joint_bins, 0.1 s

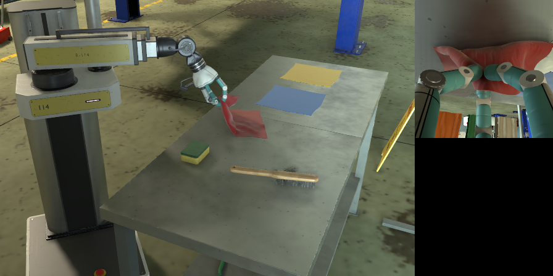R joints -80 10 19 -8 -61 -48, 182 575 92, 20 46 -87, -67 71 21, 5, tips 0 -11 145, 9 4 144, -9 5 144. Torso joints 674. Camera 1637 34 792, -83 28 -48, 32 95 0

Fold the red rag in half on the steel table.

129 128 128 130 128 126 0 128 128 128 128 128 128 128 128 128 128
